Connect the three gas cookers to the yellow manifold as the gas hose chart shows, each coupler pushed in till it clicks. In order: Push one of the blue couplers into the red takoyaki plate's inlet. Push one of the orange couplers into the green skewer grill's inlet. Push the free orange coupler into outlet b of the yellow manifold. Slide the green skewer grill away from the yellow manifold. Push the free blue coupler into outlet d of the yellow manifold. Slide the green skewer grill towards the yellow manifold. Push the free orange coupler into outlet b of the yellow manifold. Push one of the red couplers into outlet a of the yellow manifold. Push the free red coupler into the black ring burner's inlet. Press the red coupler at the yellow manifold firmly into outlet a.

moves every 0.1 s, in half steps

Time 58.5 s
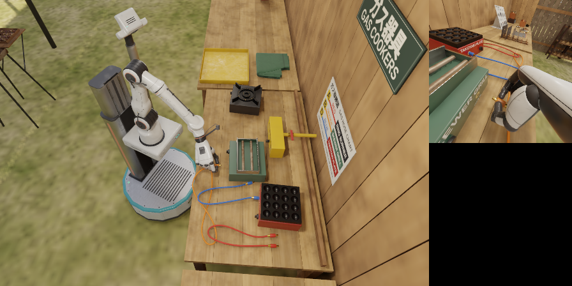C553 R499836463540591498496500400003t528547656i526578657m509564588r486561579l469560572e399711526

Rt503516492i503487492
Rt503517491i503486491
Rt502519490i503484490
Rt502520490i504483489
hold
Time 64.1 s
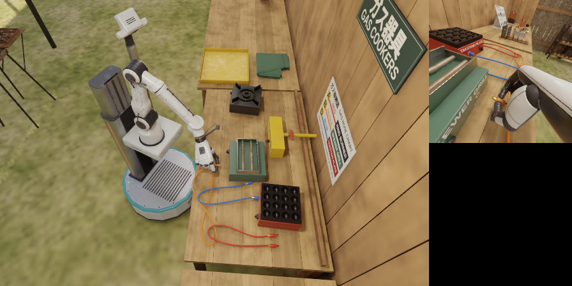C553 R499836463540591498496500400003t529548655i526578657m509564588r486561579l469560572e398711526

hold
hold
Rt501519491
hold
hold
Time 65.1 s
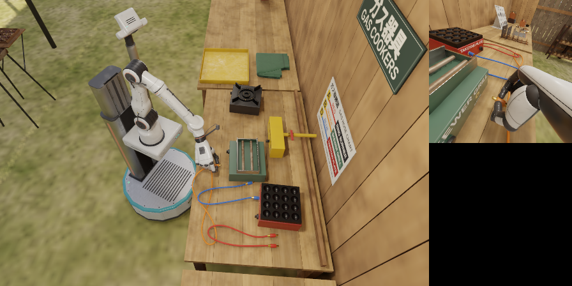C553 R499836463540591498496500400003t529548655i526579657m509564588r486561579l469560572e398711526

hold
hold
hold
hold
R504500500499502506500
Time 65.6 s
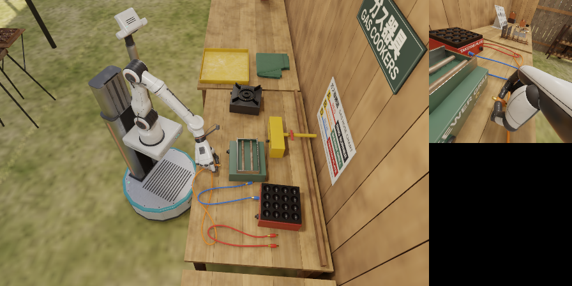C553 R499836463540591498496500400003t529548655i526579657m509564588r486561579l469560572e398711526

R509500500501502513500
R511500500501502518500
R511502500501502518500t501515493i503486491
R512502503501502518500t500512495i502488493
R512502503502502516500t500509496i501490494r499501499
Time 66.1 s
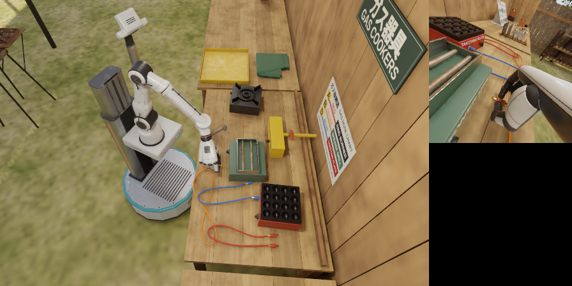C553 R501837463526597498495499400003t528548655i526579657m509565588r486561579l469560572e406712524

R511500500502502516500r499501500
R511500500502502516500t501508497i502491494
R511500500502502516500
R509502500501502513500
R504500500501502507500t501511495i502489493
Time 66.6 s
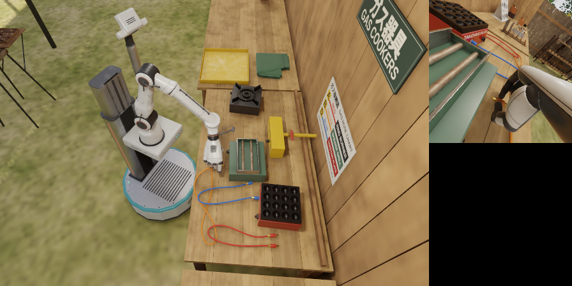C553 R504837463511599499493499400004t527547656i526579657m509565588r485562579l469560572e414714522

Rt501509496i502490494
Rt501511495i502489493
Rt502513495i503487492
Rt502515494i503485491m500500501
Rt502517493i503484490
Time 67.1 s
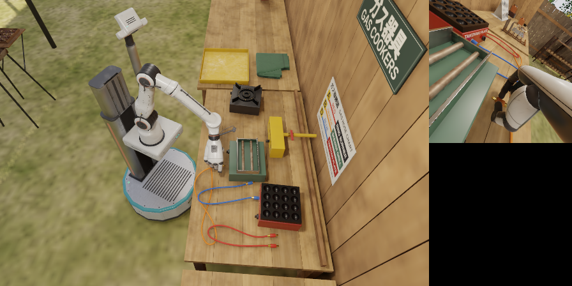C553 R504837463511599499493500400004t528547655i526579657m509565589r485562579l469560572e415714522

Rt503518491i504482488
Rt502519491i504481488
R505502498t502519491
R515508496
R519508495
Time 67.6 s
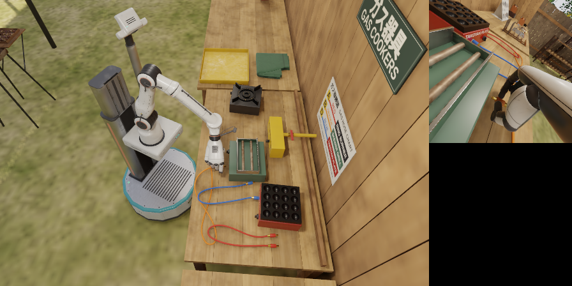C553 R506838463511599499493500400003t528548655i527579657m509565589r485562579l469560572e417715521

R519502497
R512498498
hold
hold
hold
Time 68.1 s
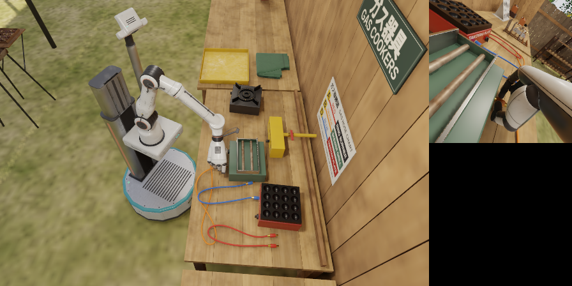C553 R509839462511599499493500400003t528548655i527579657m509565589r485562579l469560572e419716521

hold
hold
R497496501
hold
hold
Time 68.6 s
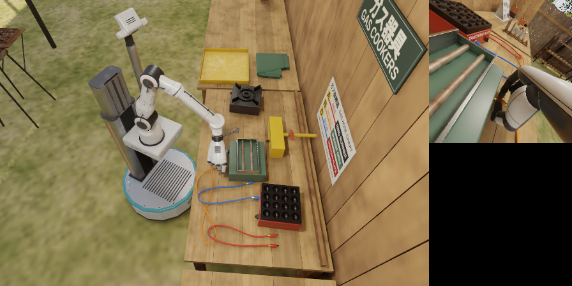C553 R508838462511599499493500400003t528548655i527579657m509565589r485562579l469560572e419715521

hold
hold
hold
hold
R503498499
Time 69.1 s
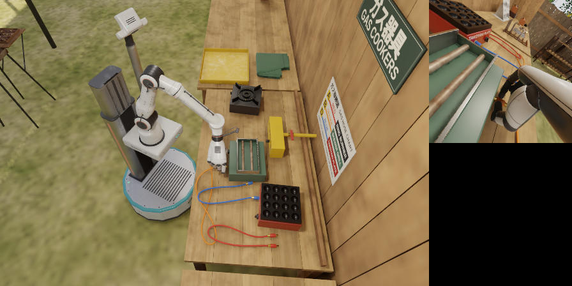C553 R508839462511599499493500400003t528548655i527579657m509565589r485562579l469560572e419715521

R507496499
R507496499
R506496501
hold
hold
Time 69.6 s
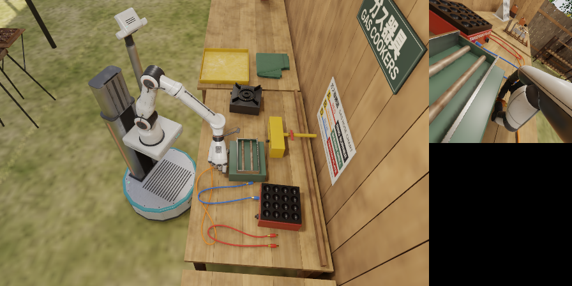C553 R510838462511599499493500400003t527548655i527579657m509565589r485562579l469560572e420716521

hold
Rt505518491
R502498501
R496498500
R490496502
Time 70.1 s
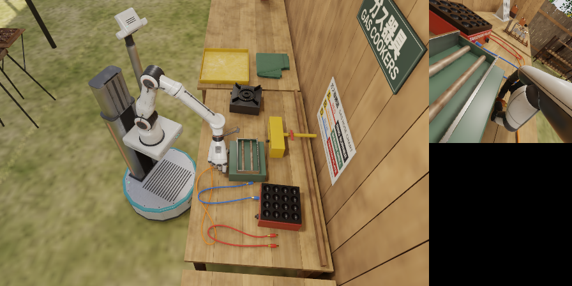C553 R509838462511599499493500400003t528548655i527579657m509565589r485562579l469560572e420716521

hold
R497496501
R504496500
R506498501
R506498501
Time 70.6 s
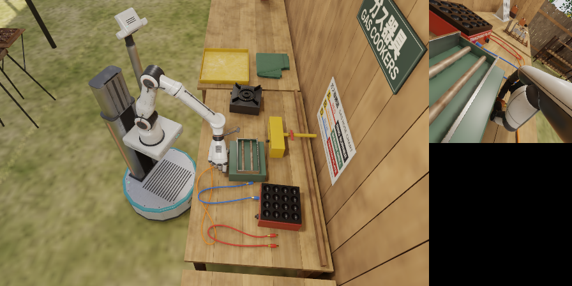C553 R510838463511599499493500400003t529547655i527578657m509565589r485562579l469560572e420716521

R504498500
hold
hold
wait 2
R501498498499502502500
R501496498498502504500
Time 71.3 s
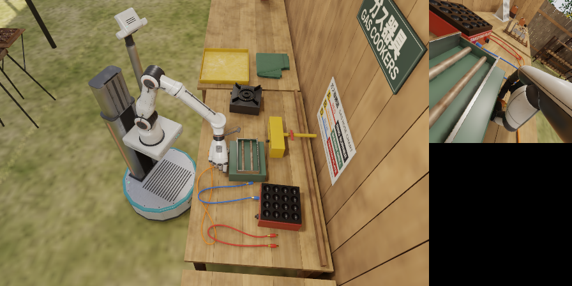C553 R510837463510599498493499400003t529547655i527578657m509565589r485562579l469560572e420716521

R503498499500502504500
R503498499
R502498501501502503500
R502496501500502504500
R503498499500504504500
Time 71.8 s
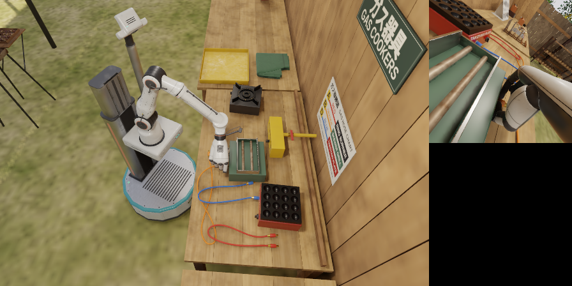C553 R510837463506600499491499400003t529547655i527578657m509565589r485562579l469560572e422716520

hold
R500498500499502502500
R500498500500502504500
R500498500500502504500
R500498500500502504500
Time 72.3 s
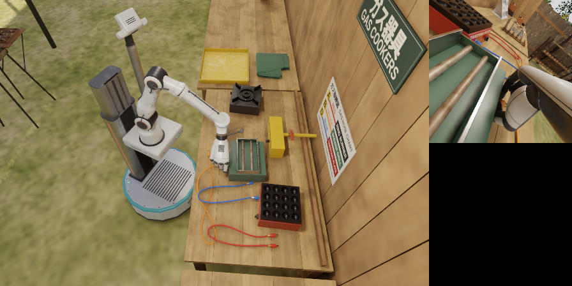C553 R510837463504600499490499401003t529547655i527578657m509565589r485562579l469560572e424717520

R502498501
R502498501501502503500
R502498501500502504500
R502498501500502504500
R504498502504504502500
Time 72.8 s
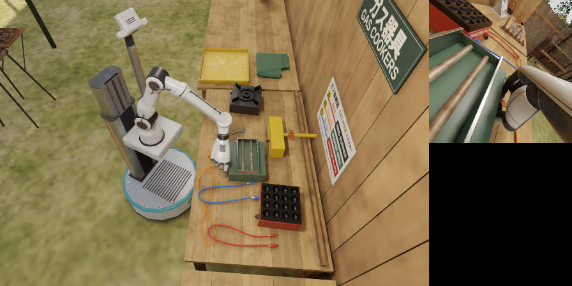C553 R511837463500600499488499401003t529548655i527579657m509565589r485562579l469560572e426718520

R506498501504504500500
R506498501496500500500
R508498501487496501500
R508498501500498500500
R509498500513504499500
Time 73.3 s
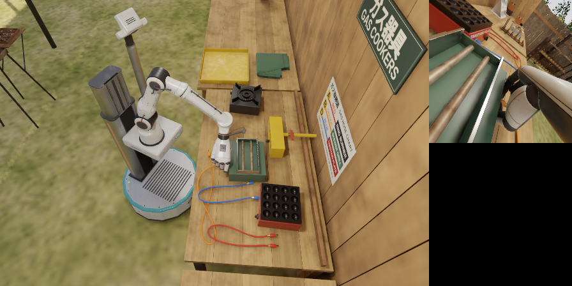C553 R511837463500600500487500401003t528548655i527579657m509565589r485562579l469560572e427718520

R509498500509502500500
R510496502496498500500
hold
hold
hold
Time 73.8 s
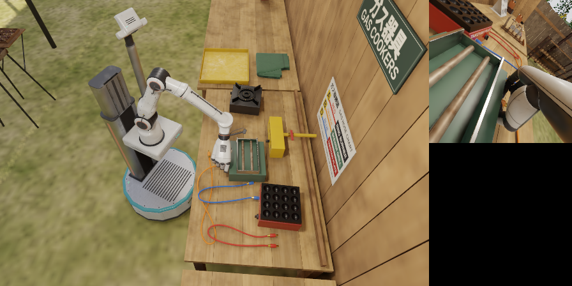C553 R512837463500600499487500401003t528548655i527579658m509565589r485562579l469560572e427719520

R508496501509506500500
R509496504513510499500
R510496502503502499500
R510496502487490501500
R510496502480486502500
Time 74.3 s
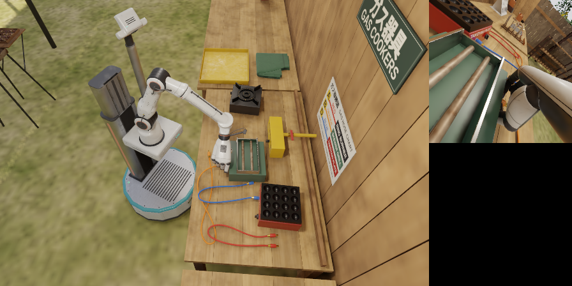C553 R512837463500600499489499401002t527548655i527580658m509565589r485562579l469560572e427719519

R510496502480488502500
R510496502496498500500t506518492i503481487
R510496502510508498500
R510496502512508498500
R508496501504502500500
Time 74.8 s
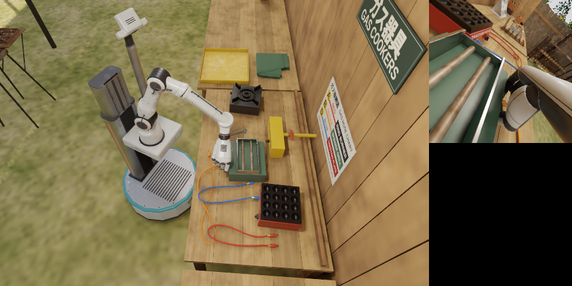C553 R512837463500600499488499401003t527548655i526580658m509565589r485562579l469560572e427719520

hold
hold
R501498503
R497500503t505513494i503485491
R495500502t502505498i501495497
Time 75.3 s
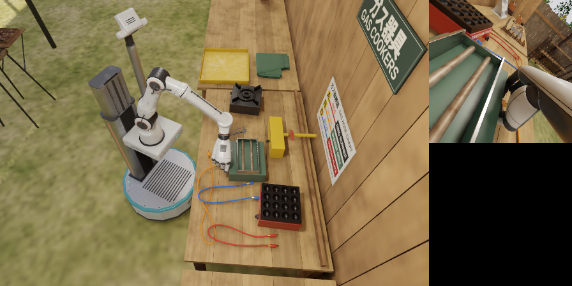C553 R512837463501600499489499401003t528548655i527580658m509565589r485562579l469560572e427718520

Rt499499500i499500500l500500501
Rt499498500i499502500l500500501
Rt500497500l501500500
Rt500497500i500502500l501500499
Rt500494500i499507499m500499502r500499502l501499501
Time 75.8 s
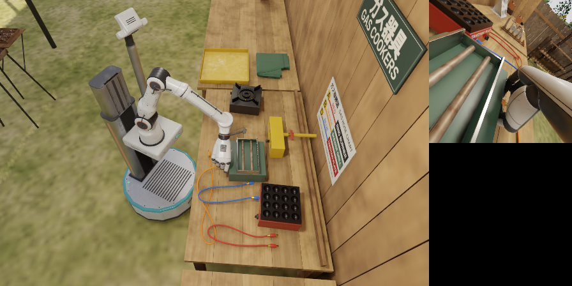C553 R512837463501600499488499401007t527545655i526583658m509564589r485562579l468560572e427718520

Rt498492500i498510499m500499508r500500505l500500504
Rt498492500m500499508r500499506l501498505
Rt498497500i500502500m499500509r500497509l501497508
R498494499t499506500i501497500m499499509r501496510l502497509
R494472499t500509499i501496499m500499506r500498507l501499506
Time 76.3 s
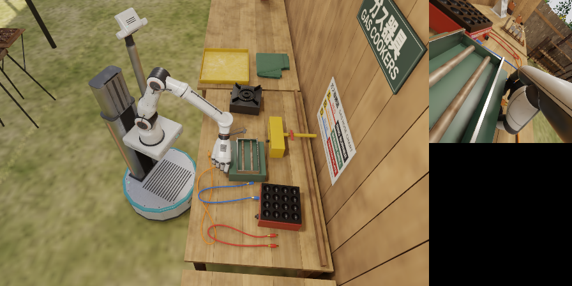C553 R512837463500600499488499401013t524542655i525590657m509562603r486557592l470556583e427718520

R485450500500498496500t500503500i500500499m500500503r500500503
R472444499499496487500i499501500m500500502r500500501l500500501
R464454497497494477500
R465466496497494472500
R466472494499494473500
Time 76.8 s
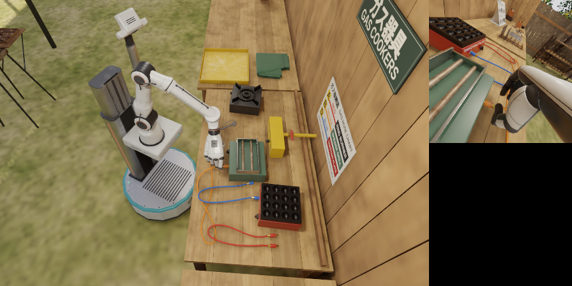C553 R506825463516599497492499400013t524543655i524591657m509562606r486557594l469556585e408712524

R472478494499494478500
R478484495498496484500
hold
R496498500
R500498500500500500500
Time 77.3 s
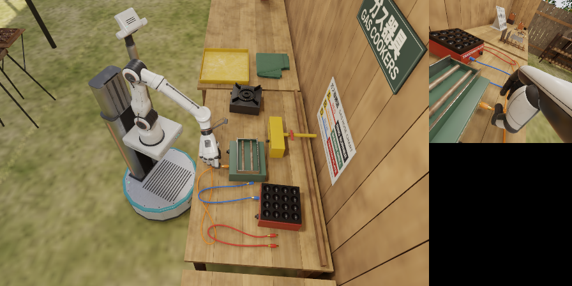C553 R502822462528596497495499400013t524543655i524591657m509562606r486557594l469556585e398711527

hold
hold
R514518502500500504500t500501500
R531534505501500507500
R540544504501500507500
R535542504499500506500
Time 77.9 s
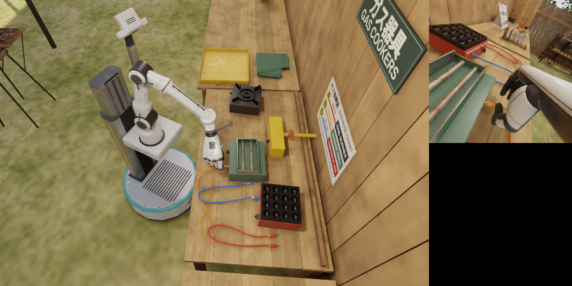C553 R508828463524597498495499400012t524543655i524591657m509562606r486557594l469556585e407712524

R523540501500500504500
R511532500
R503526499500500500500
R501522498
R501518498
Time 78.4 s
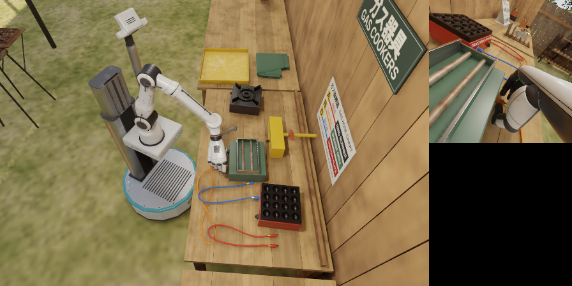C553 R512837463521598498495499400012t524543655i524591657m509562606r486557594l469556585e416714521

R498512499
R497506501
hold
hold
Rt500502500i501497500
Rt500505500i501495500
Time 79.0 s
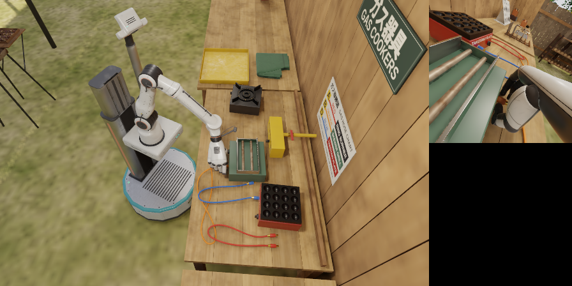C553 R512839463521598498495499400011t524544655i525590657m509562606r486557594l469556585e417715521

Ri501494500
Rt500499500i500494500
Ri500494499
Rt500498499i500494499
Rt500500499i500499499
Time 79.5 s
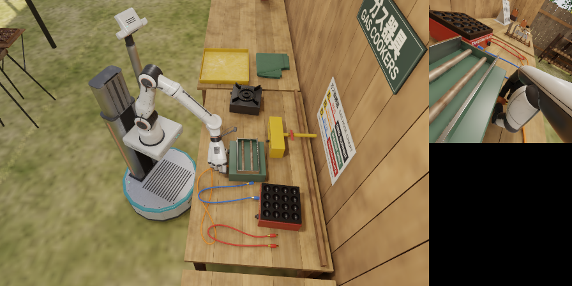C553 R512839463521598498495499400006t524545655i525582657m509562606r486557594l469556585e417715521

Rt500508497i501494497m500500498r500500498l501500498
Rt501515494i502488493m500499495r500500496l501501496
Rt502519492i503483490r500500496
Rt502517493i503484491m500500495r500500496l501501496
Rt502517493i503483491m500500495r500500496l501501497
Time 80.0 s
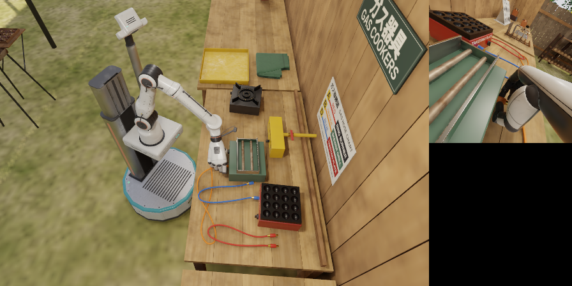C553 R512839463521598498495499400002t524548654i526581656m509561600r486557589l470557580e417715521

Rr500500496l501501497
R498498499m500500496r500501496l500501497
Rm500500496r500501496l500500497
Rm500500496r500501496l500501497
Rm500501496r499501496l500501497
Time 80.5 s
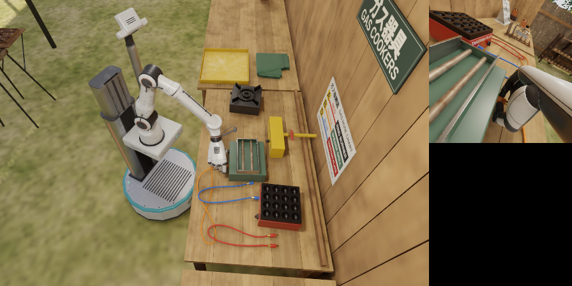C553 R512839463521598498495499400002t524548654i526580656m509561593r486558583l470558575e417715521

hold
R498498499501502498500m500502498r499502498l500501498
R500498500501504498500
R513498499499508497500
R525496498499510497500
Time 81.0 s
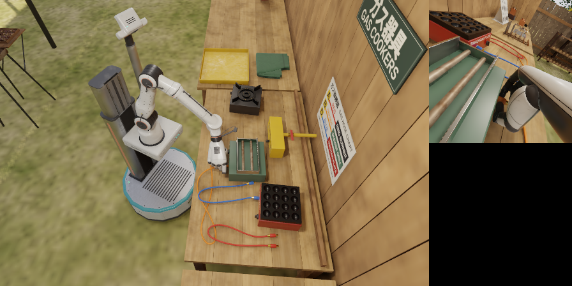C553 R512839463522597497491499400003t523548654i526580656m509564590r485560580l469560572e419715521

R522496499499508497500
R513498499501506498500
Rt507517493m500500499r500501499
hold
hold
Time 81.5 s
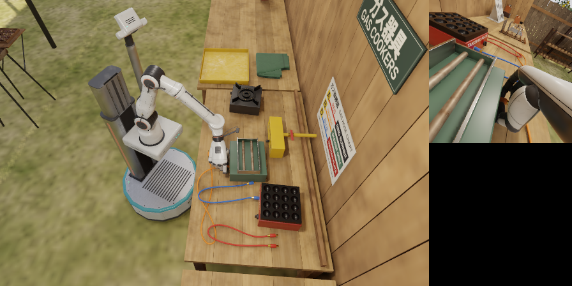C553 R514839462523597496486499401002t521549653i526581656m509564589r486561579l469560572e420716521

R512498498499504502500
R512498498500508504500
R512498498500502500500
R509498500499492493500
R507498499499486497500
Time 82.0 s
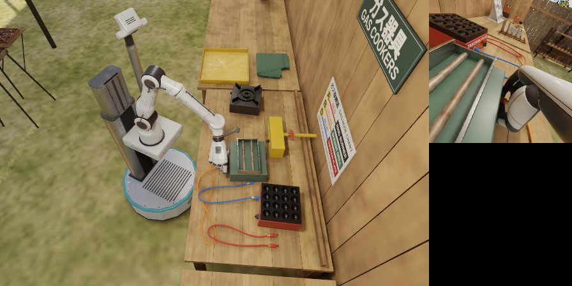C553 R514839462525597496487499401002t521549653i526581656m509564589r486561579l469560572e421716521

R509496500501488507500t508517493
R511496500502498512500
R511498500500506509500
R511498500499506502500
R511498500500502496500
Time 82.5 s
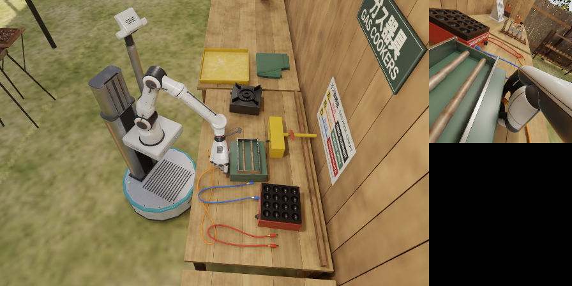C553 R514839462520598496486499401002t521549653i526581656m509564589r486561579l469560572e422717520

hold
hold
hold
R502498501500496500500t509517493
R495498502500492500500
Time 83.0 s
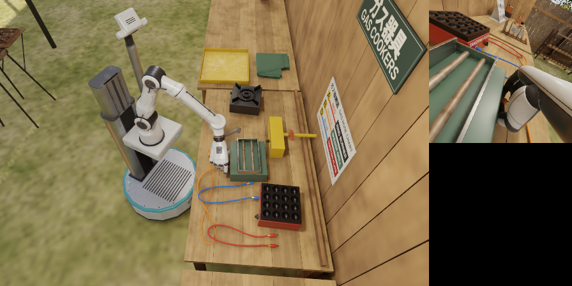C553 R514839462522598497488500401002t522549654i526581656m509564589r486561579l469560572e421716521

R493498501500490500500
R491498500500492500500
R490498502499496502500
hold
R493498501500500500500
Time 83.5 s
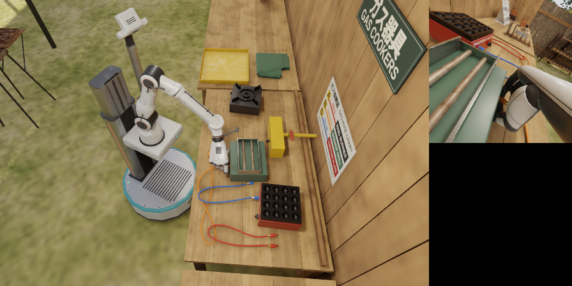C553 R514839462521598498494499400003t525548654i526581656m509564589r486561579l469560572e419715521

hold
hold
R496498500t503513494i502487493
R498498499t501505498i501495498
Rt500499500i500501500
hold
